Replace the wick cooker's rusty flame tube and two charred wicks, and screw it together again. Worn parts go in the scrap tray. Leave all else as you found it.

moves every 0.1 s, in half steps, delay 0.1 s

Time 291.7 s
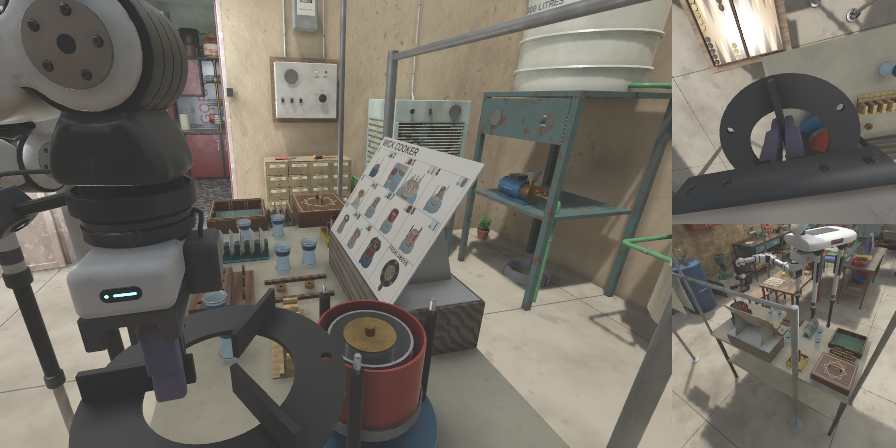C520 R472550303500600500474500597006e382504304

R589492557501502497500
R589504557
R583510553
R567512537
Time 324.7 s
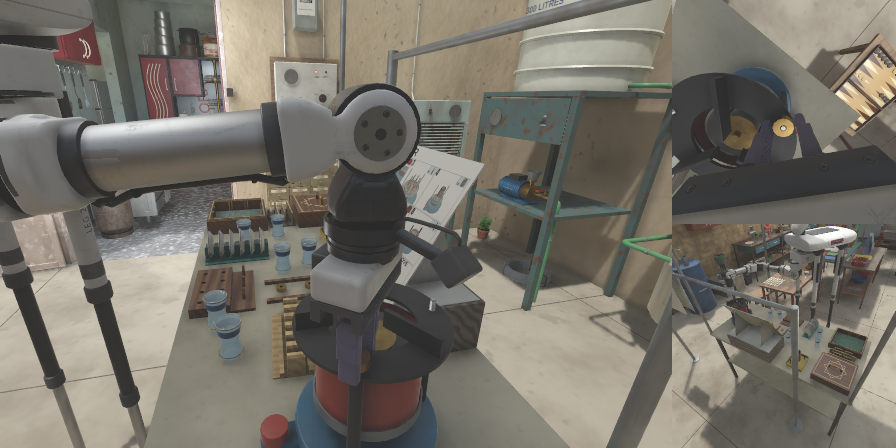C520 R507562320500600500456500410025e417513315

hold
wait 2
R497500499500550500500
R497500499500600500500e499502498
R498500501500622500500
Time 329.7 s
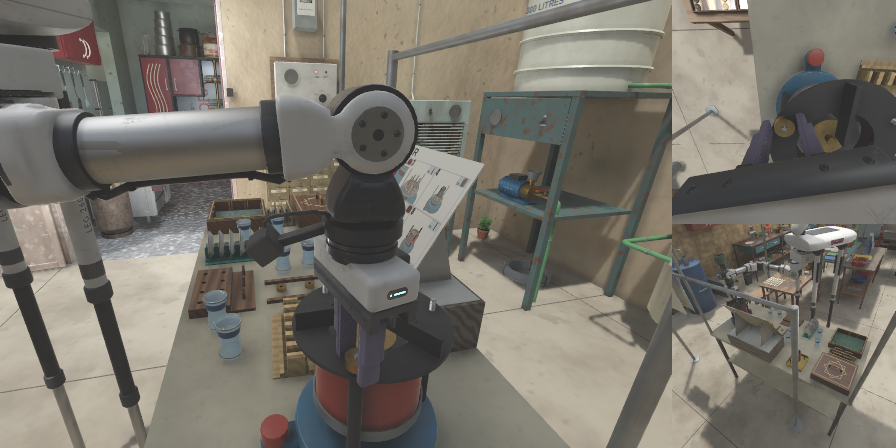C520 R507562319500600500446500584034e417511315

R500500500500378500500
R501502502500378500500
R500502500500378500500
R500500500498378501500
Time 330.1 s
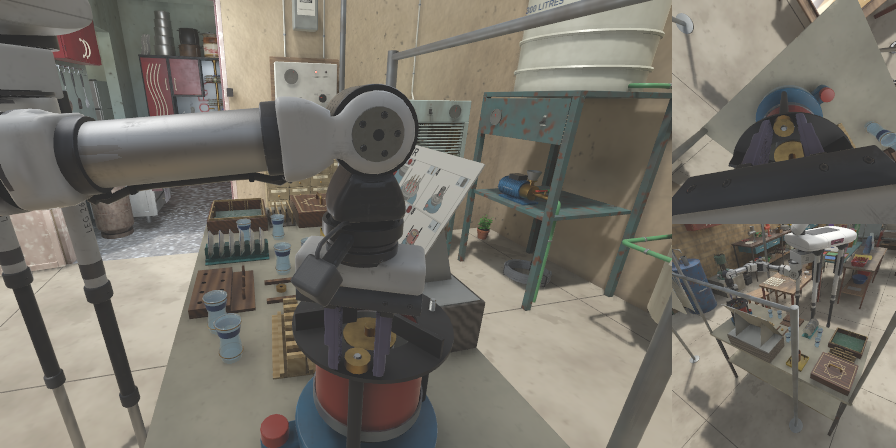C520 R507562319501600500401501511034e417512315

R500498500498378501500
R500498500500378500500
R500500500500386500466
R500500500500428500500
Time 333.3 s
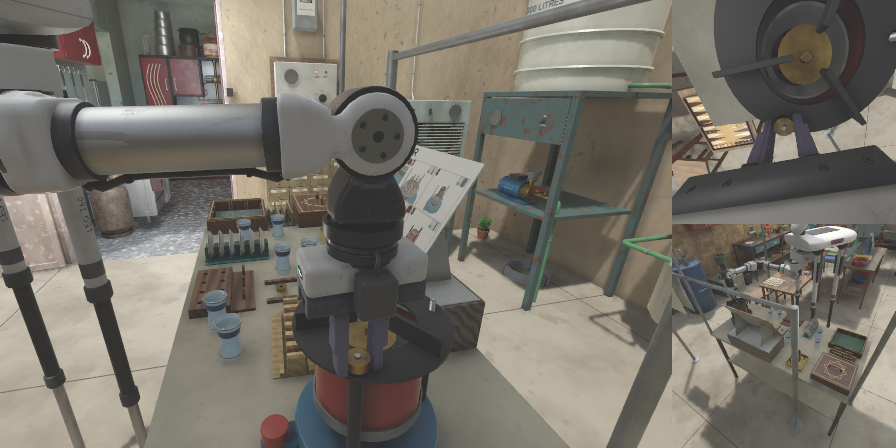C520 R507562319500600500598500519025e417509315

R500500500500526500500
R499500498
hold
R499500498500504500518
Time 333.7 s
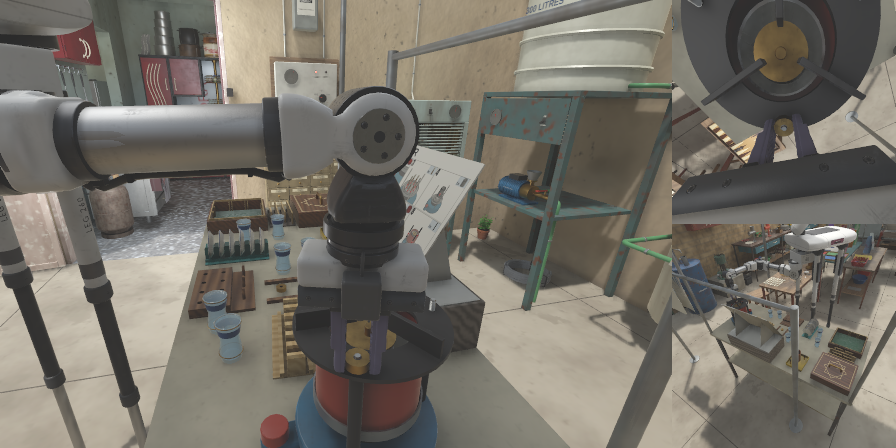C520 R507562319500600500600500492024e417508315

hold
hold
hold
hold
hold
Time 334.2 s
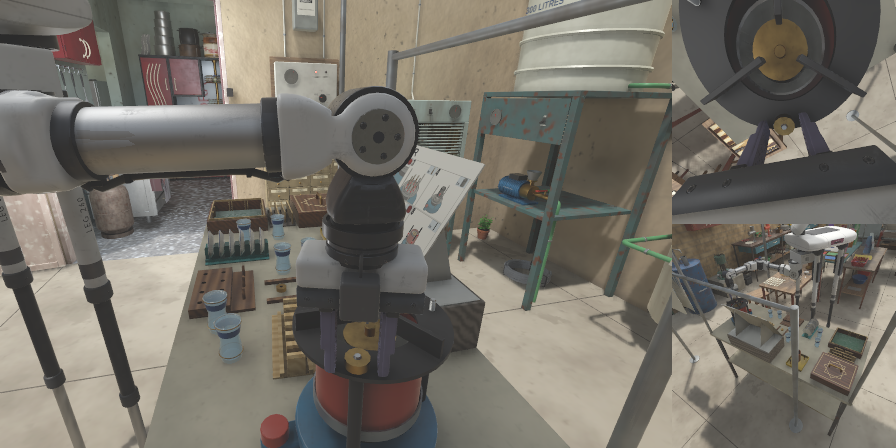C520 R507562319500600500599500490042e417508315

hold
hold
R501502502
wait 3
R500480500
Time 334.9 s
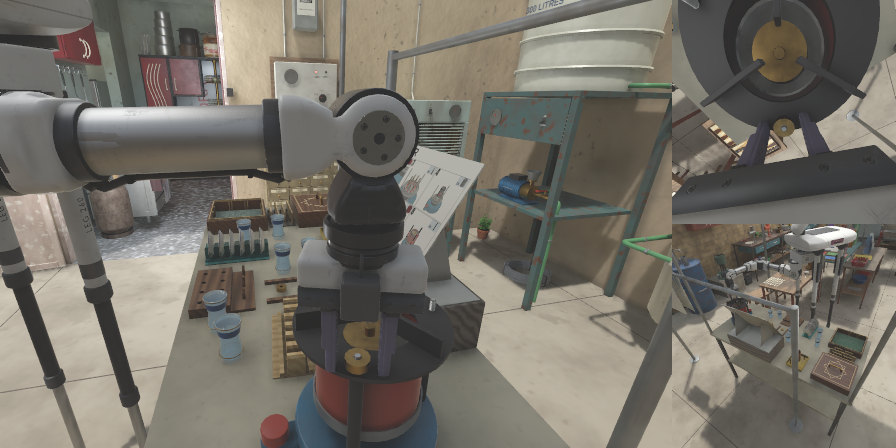C520 R507563319500600500599500490042e417508315

R501460502
R497454514500496500500
R489458529500490500500
R482458556500476500500
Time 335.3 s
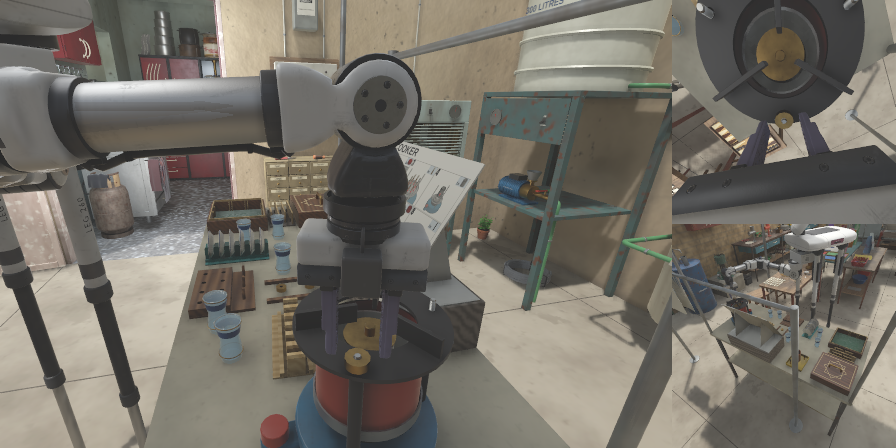C520 R507555321500600500600500492042e416504316

R477460577500462500500
R472472593500444500500
R468488599500432500500
R469504603501426502500
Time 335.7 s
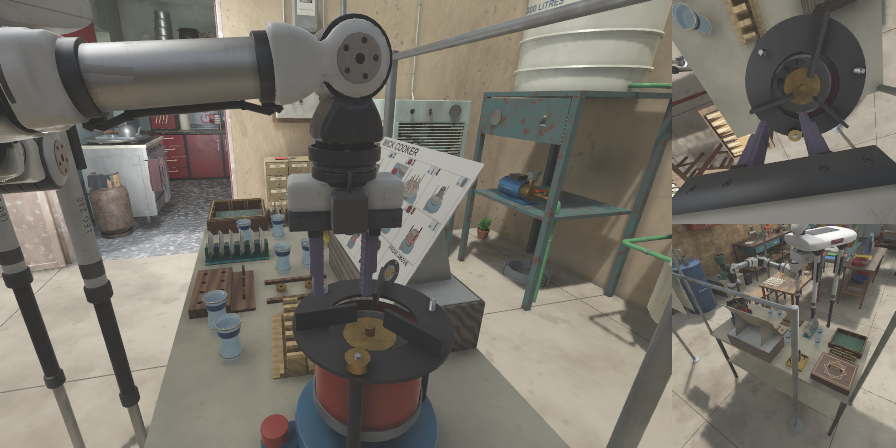C520 R502548336501600500598499518042e415501316

R474516605501424502500
R478526604501424502500
R479532601500424500500
R480540597500424500500e533530514
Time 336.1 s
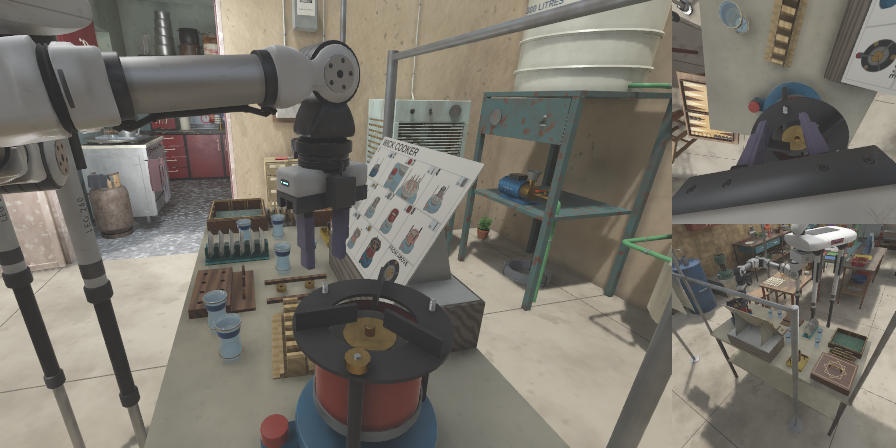C520 R497551358500600500574500567042e417502317

R482546596500424500500e538536518
R484550595501424502500
R486552595501424502500
R485556593502426499500
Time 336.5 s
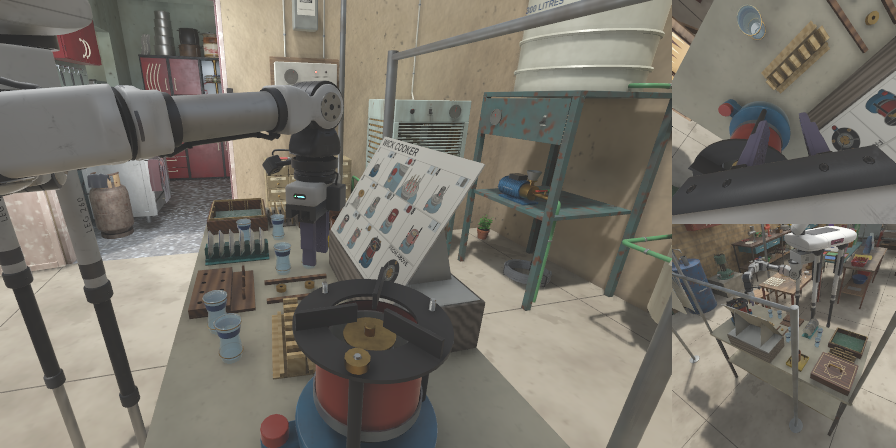C520 R494561378500600499526501596042e425508320

R482558592502426499500
R486560590500424500500
R487562588500424500500
R487562588500426500500
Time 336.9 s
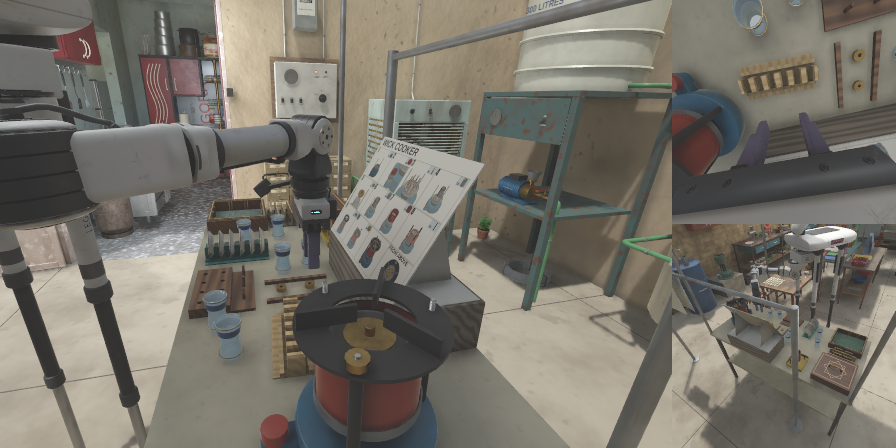C520 R491573398500600499471501596042e434515328

R487562586500426500500
R489562587500424500500
R491560586502424499500
R491560586502426499500
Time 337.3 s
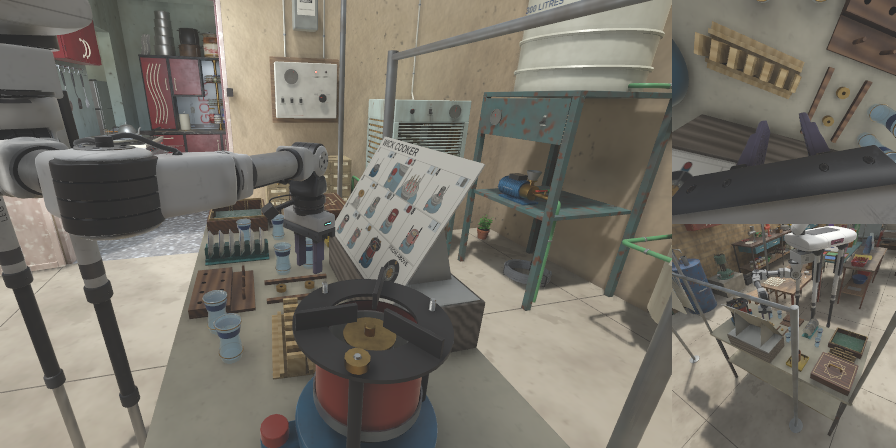C520 R489586417500600499425501566042e444522338

R490560584500428500500
R492560584500440500500e534538569
R493556581500456500500
R495546563502472499500
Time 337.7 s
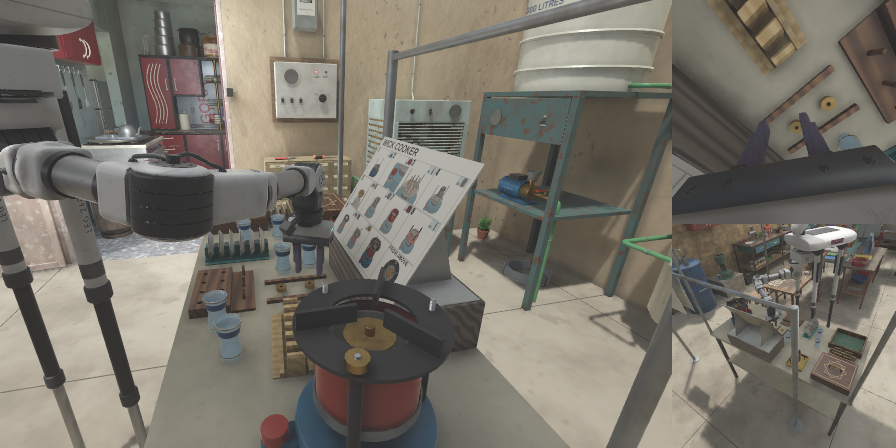C520 R487601437500600499401500516042e454531356

R497530544502486499500
R499516520
R498506507
R500500500500500500500
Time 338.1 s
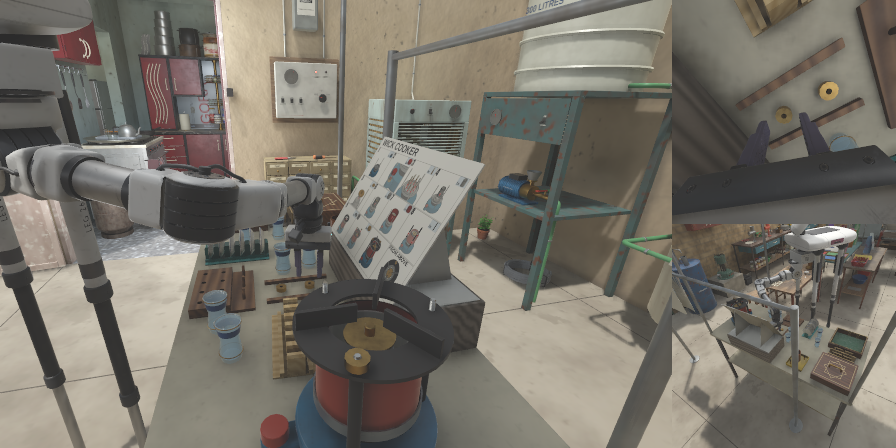C520 R486606445500600500400500507042e456533361

hold
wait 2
R500510500
R501522497
R501538497
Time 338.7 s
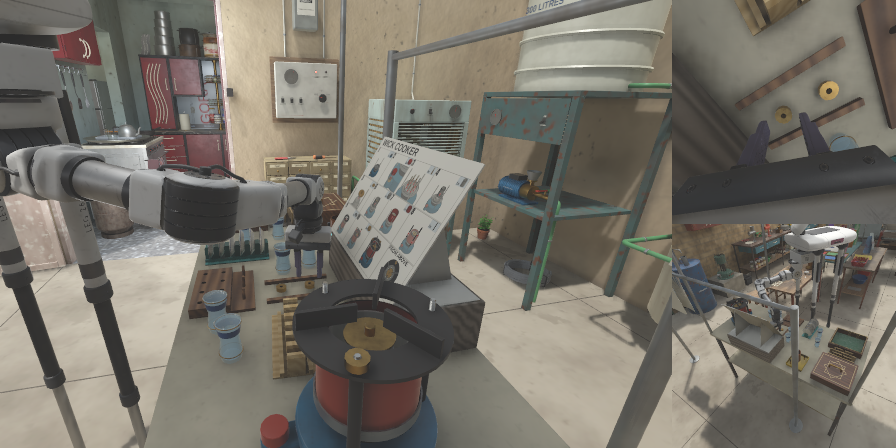C520 R486608445500600500400500507042e456534361

R501546497
R500534500
hold
hold
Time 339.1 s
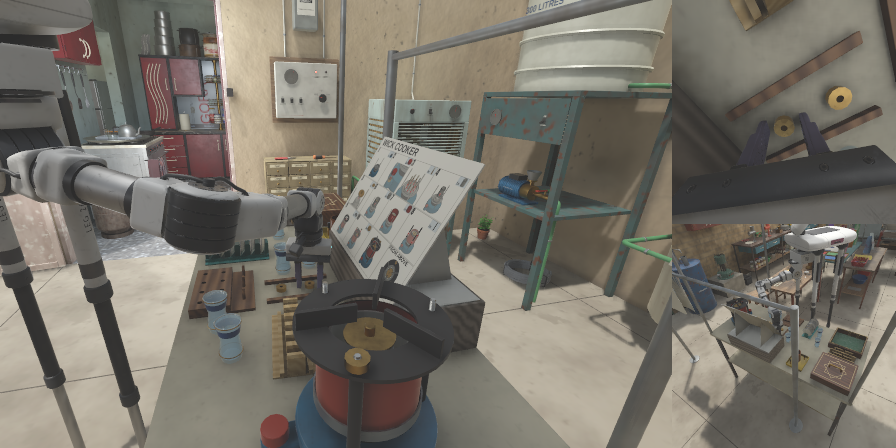C520 R486615445500600500400500507042e456537362

R499500498500500500460
R502500499500500500460
R500500500500500500460
R500500500500500500468
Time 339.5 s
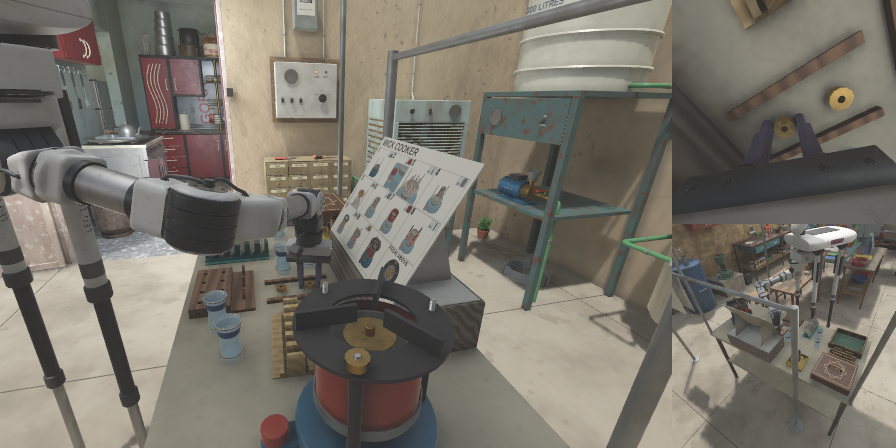C520 R487615445500600500400500507026e456537362

hold
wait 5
R499490498
R499480498
R500474500
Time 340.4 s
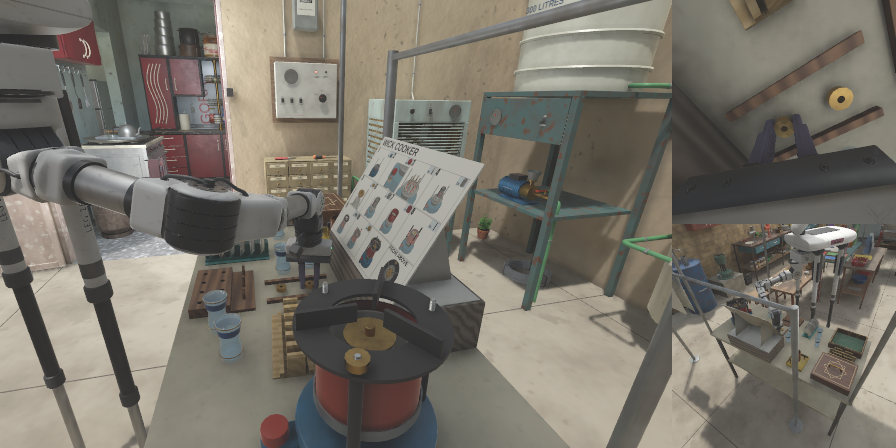C520 R487614444500600500400500507024e456536361

R500474500
R500482500
hold
hold
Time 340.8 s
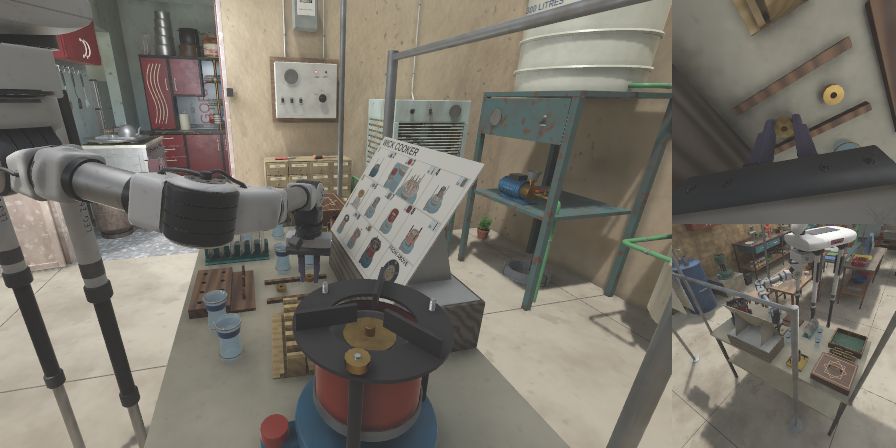C520 R486610444500600500400500507024e456534361

hold
R505482483500496500500
R510460462500492500500
R517440441500484500500
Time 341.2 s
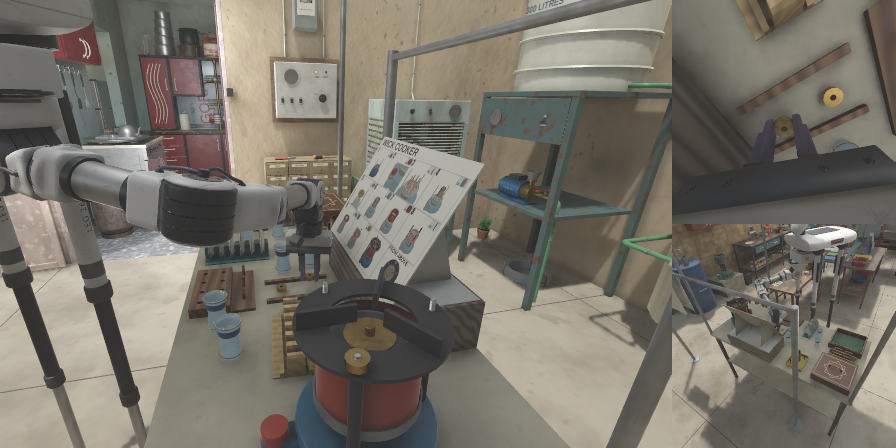C520 R487607442500600500400500505024e455534360

R521430429500474500500
R525426423500466500500
R526424425500462500500
R529424423500460500500e472464453
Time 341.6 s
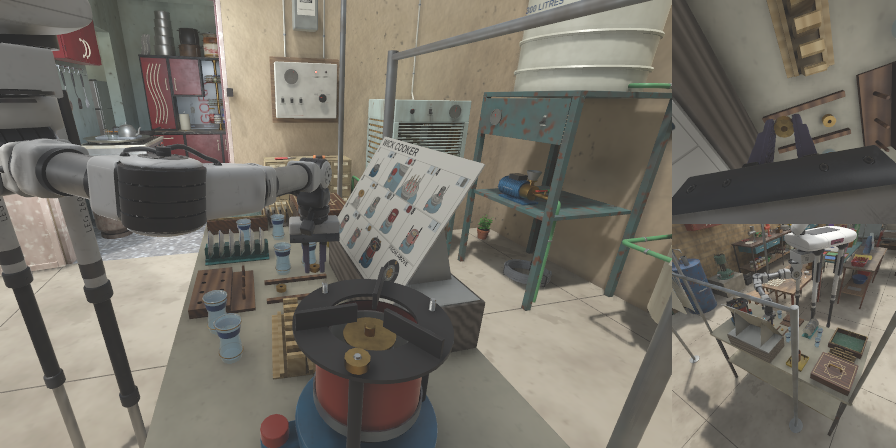C520 R492590425501600500402501481024e449523345

R531424421498458501500e471470455
R533426420498458501500e470468458
R537428421500458500500
R542430423500460500500
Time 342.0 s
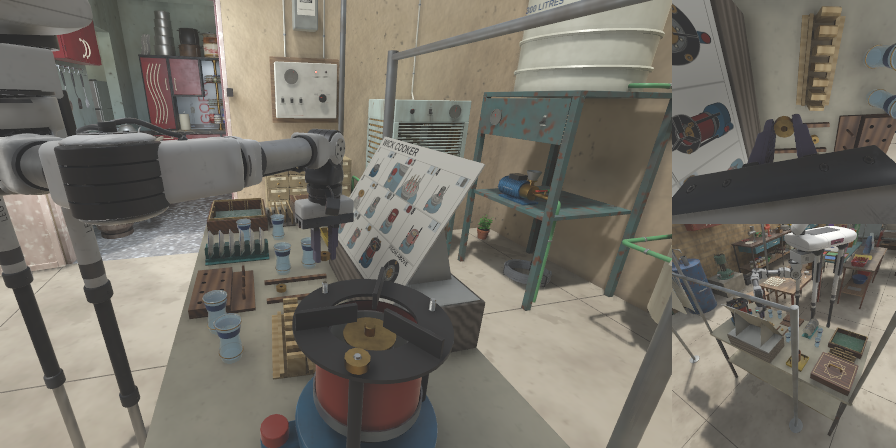C520 R498576410501600500411501455024e444518338

R548434423498460501500
R548438423498458501500
R550440422500458500500
R552444421500458500500
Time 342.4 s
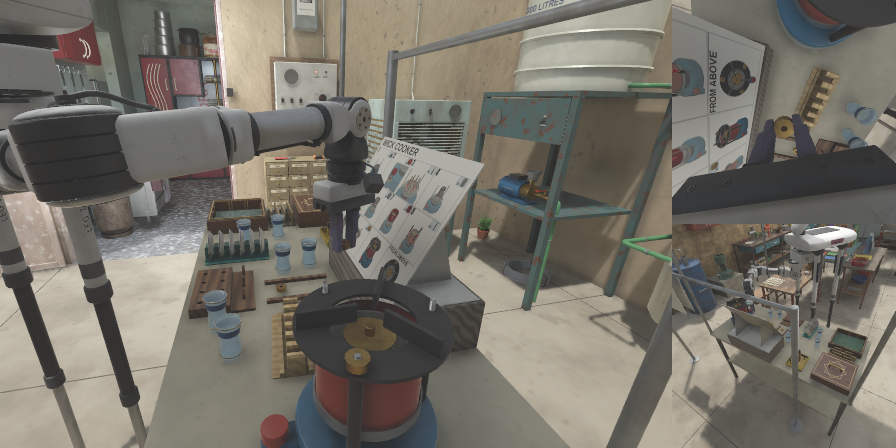C520 R507562393500600500428500430024e440512334

R556448420500458500500
R559458417497458499500
R560466412497460499500
R560478408499460498500
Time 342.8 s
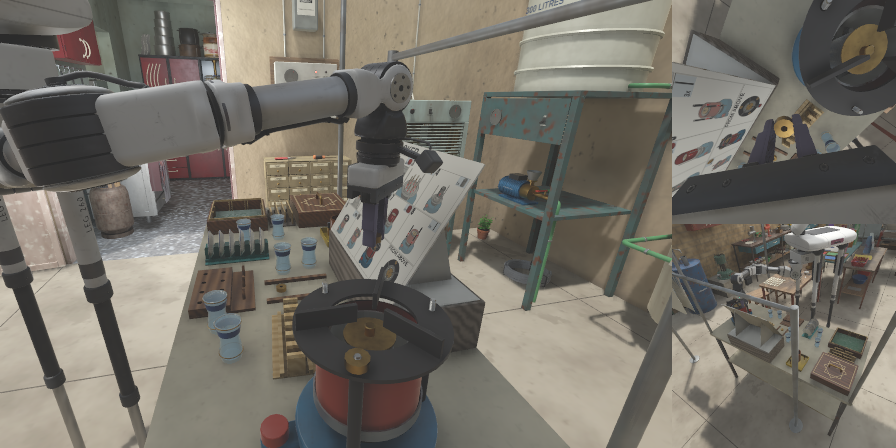C520 R519552376500600500453500412024e439508334

R558488402499460498500
R554498402497464499500
R547504408497470499500
R536506425499480498500
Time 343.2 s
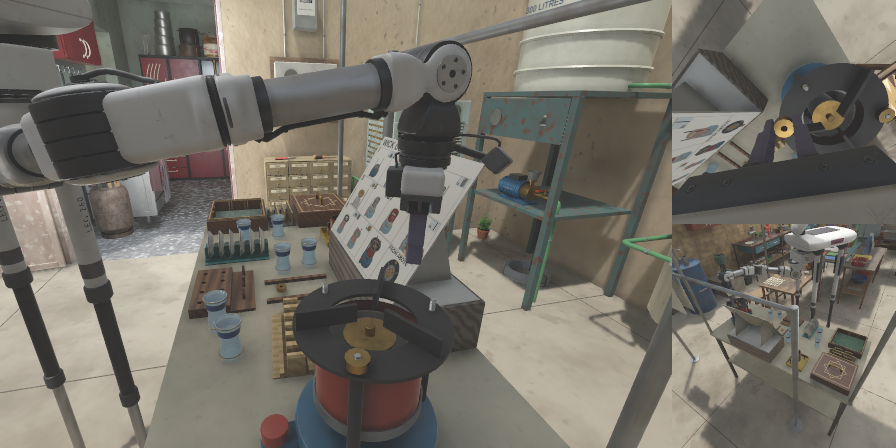C520 R530550355500600500478500402024e442507338

R526506448
R513504472497498499500
hold
hold
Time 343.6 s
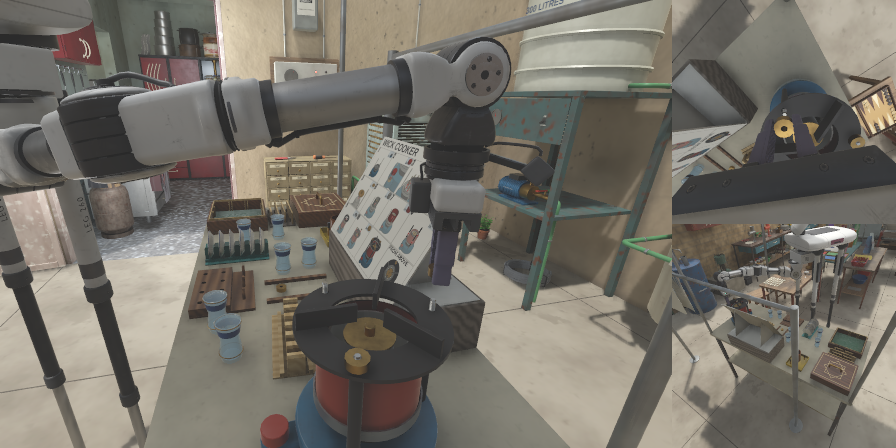C520 R535551345500600500484500401024e445508342

hold
hold
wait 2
R497516503
R495532504501500502500
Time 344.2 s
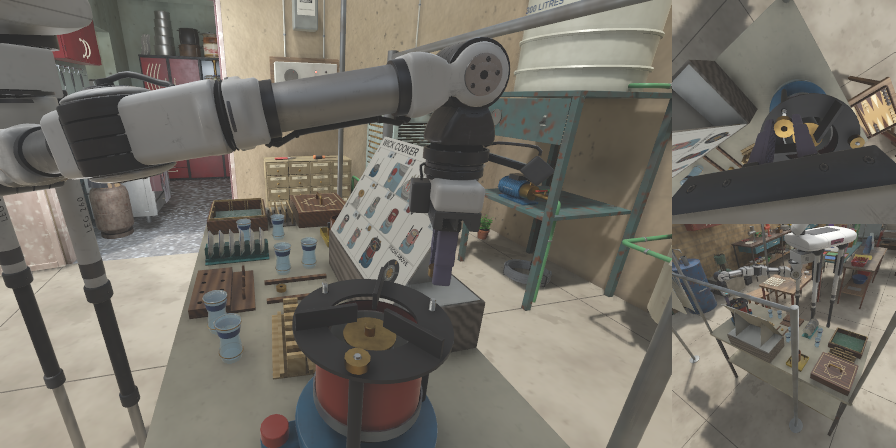C520 R535551346501600500484500401024e445508342

R494536502
R498528501
R500522500
R500520500
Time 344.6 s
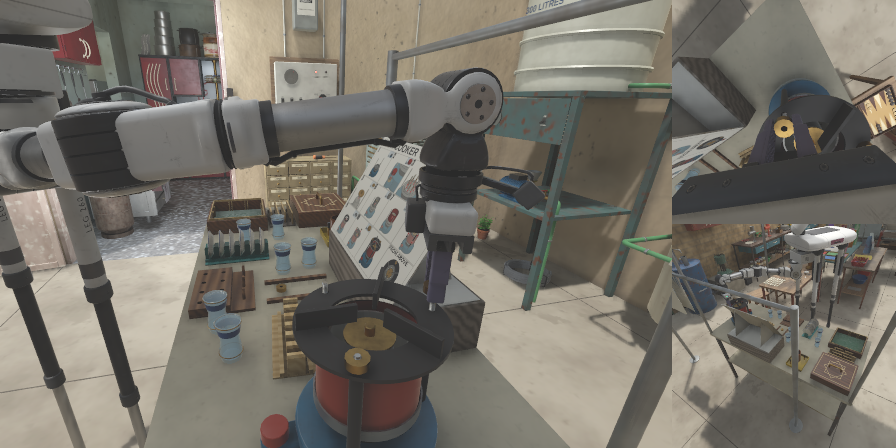C520 R534558346500600500484500401024e445511340

R500514500
hold
hold
R501508497
R502510495
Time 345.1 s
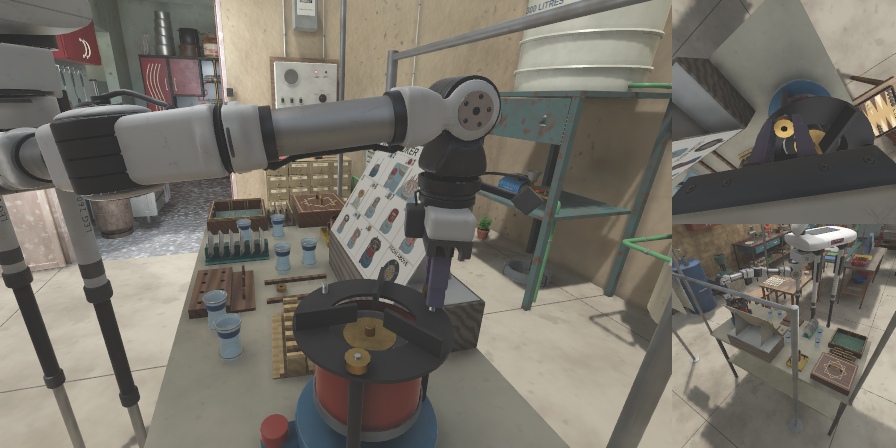C520 R534559346500600500484500401024e444512340

hold
R503510497500500500500
R502502499
hold
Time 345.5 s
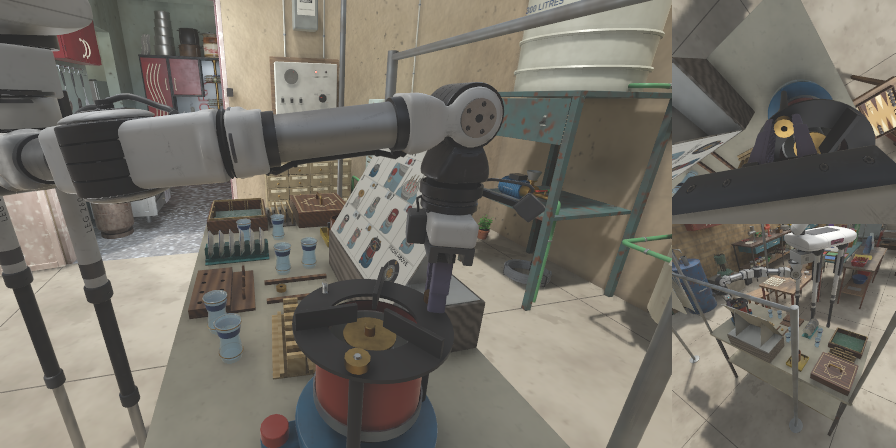C520 R534560345500600500484500401024e445512340

hold
R500500500
R498502501
R498506501
R500508500500508500500
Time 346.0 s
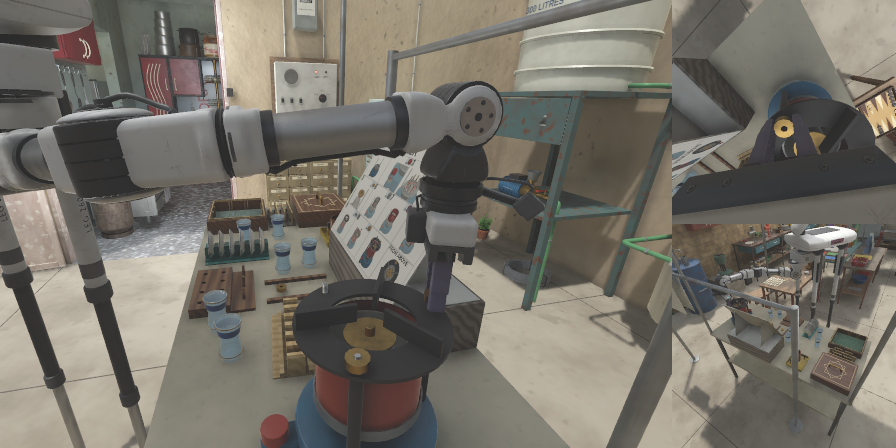C520 R534560345500600500484500401024e445512340

R500506500500548500500
R500502500500592500500
R500500500500614500500
R500498500500618500500
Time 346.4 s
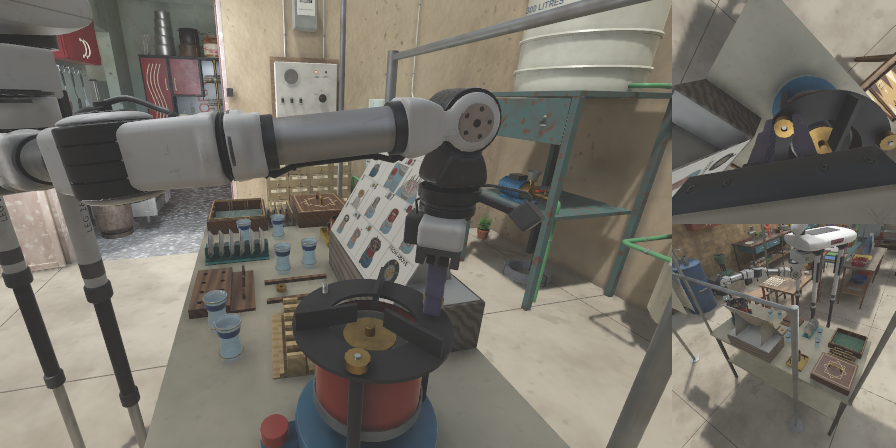C520 R534561345500600500443500418024e444513340

R500498500500618500500
R500498500500618500500
R500498500500618500500
R502498499500620500500
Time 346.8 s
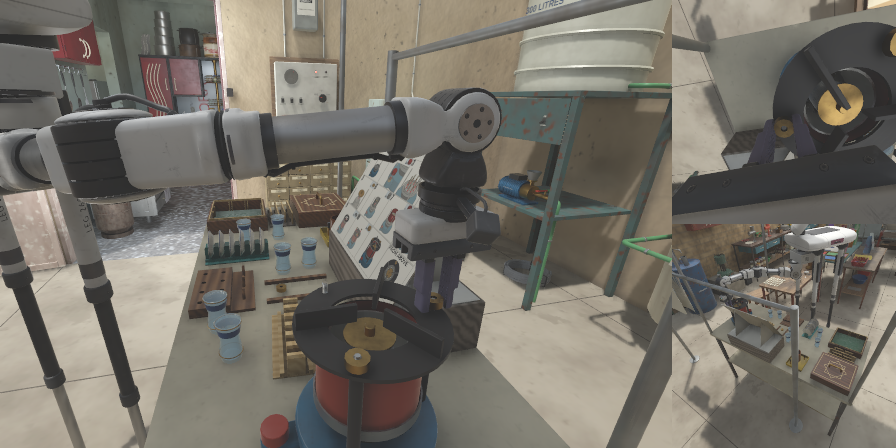C520 R534562345500600500400500490024e444512339

R502498499500620500500
R502498499500618500500
R502498499500618500500
R502498499500620500500
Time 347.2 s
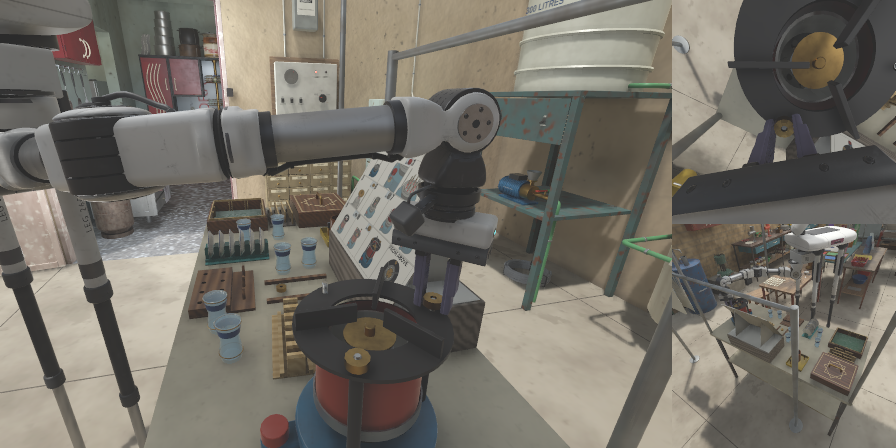C520 R534562345500600500422500562024e444512339

R502498499500620500500e505506502
R502498499500620500500
R504498499500620500500
R504498499500618500500
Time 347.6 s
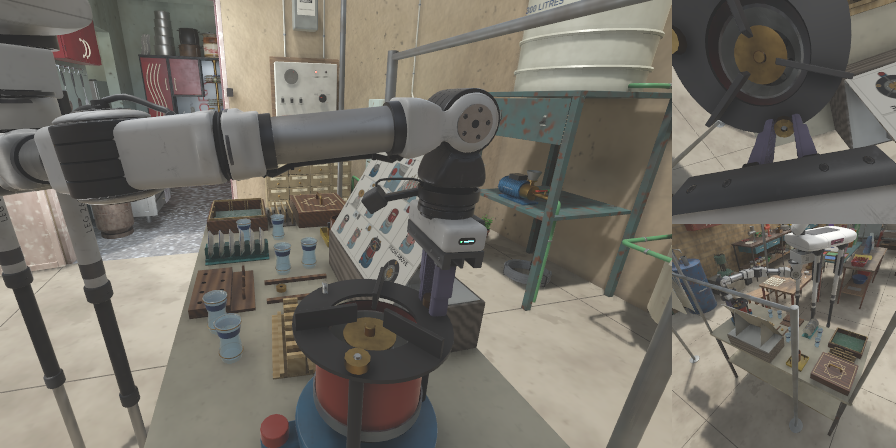C520 R534562345500600500508500600024e444512339

R503498497500618500500
R503498497500620500500
R501498497500620500500
R501498497500620500500
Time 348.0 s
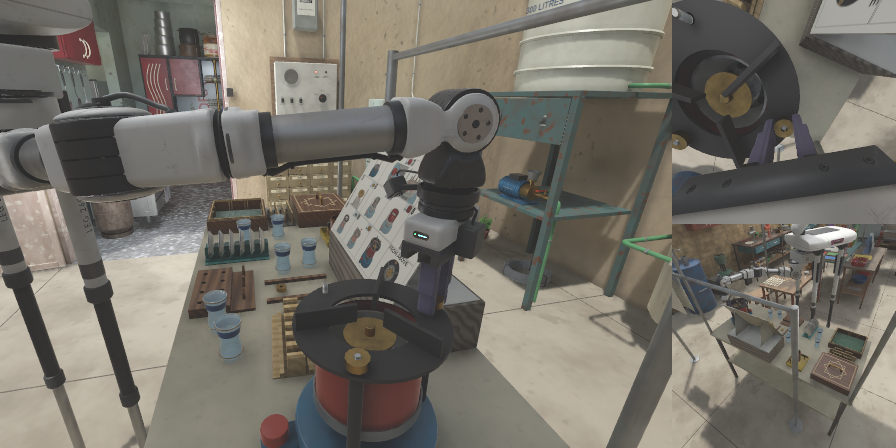C520 R534562345500600500582500558024e444512339

R501498497500620500500
R501498497500620500500
R501498497500618500500
R501498497500618500500
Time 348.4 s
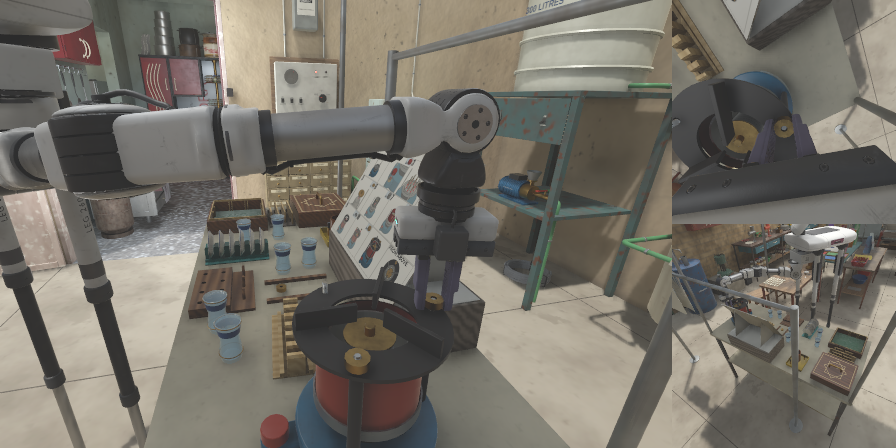C520 R534562346500600500599500485024e444511339

R501498497500620500500
R499498498500612500514
R499498498500572500510
hold
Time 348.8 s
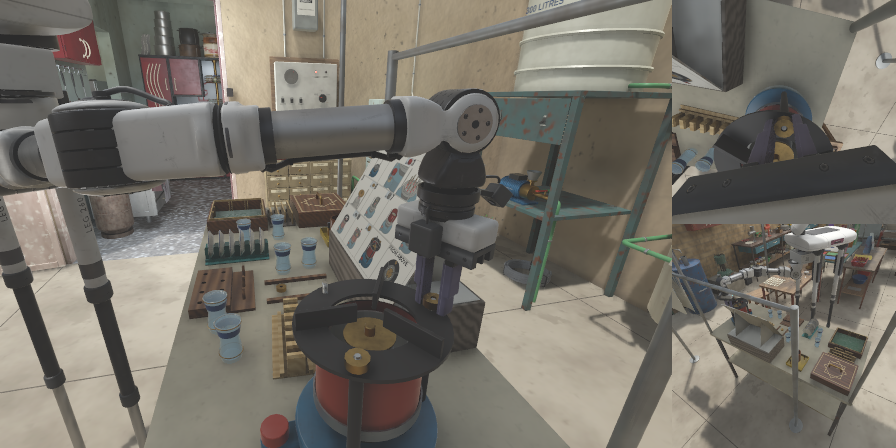C520 R534562346500600500548500412024e444510339

hold
hold
hold
R500502500501492502500
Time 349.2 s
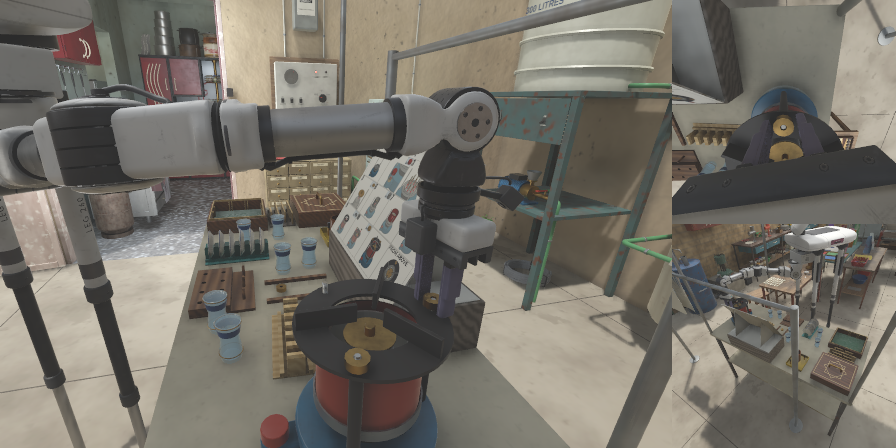C520 R534561345500600500543500410034e444510339

R500500500501450502500
R500500500500406500500
R500500500499382498500
R500500500500378500500
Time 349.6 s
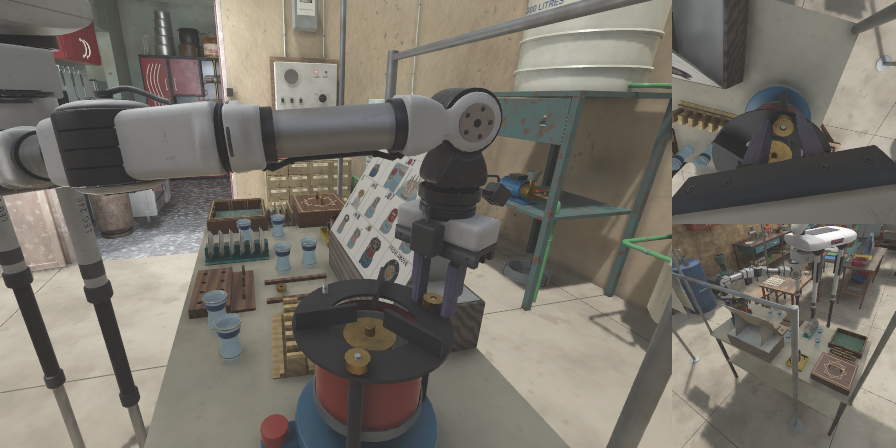C520 R534561345500600500572500430034e444511340

R501498502500378500500
R501500502500378500500
R500500500500378500500
R499500498500378500500
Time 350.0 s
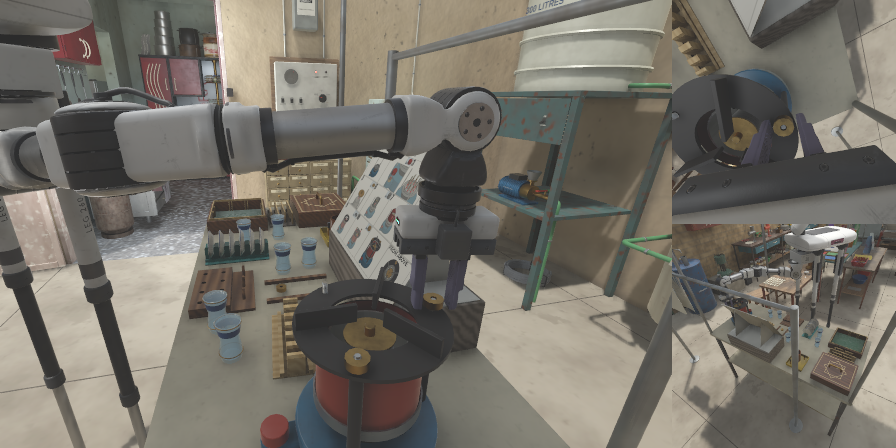C520 R534561345500600500599500513034e444511340

R499500498500378500500
R500500500500378500500
R500500500500378500500
R500500500502378499500
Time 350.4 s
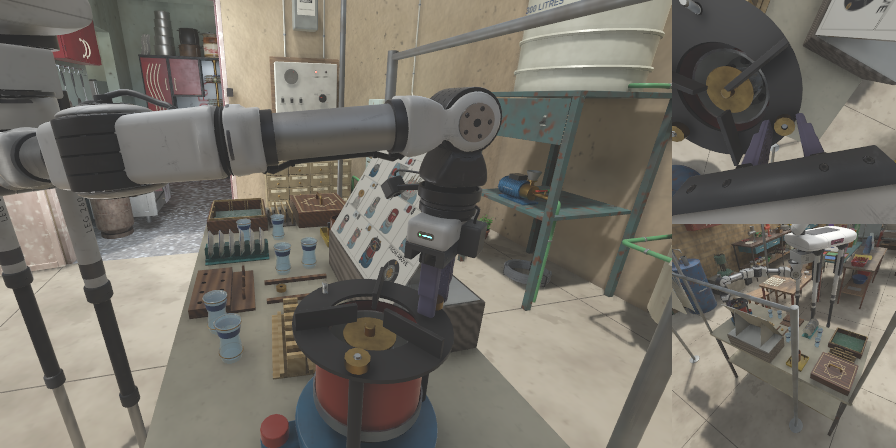C520 R534561345500600500542500591034e444512340

R500500500502378499500
R500500500500378500500
R500500500500378500500
R502500499500378500500
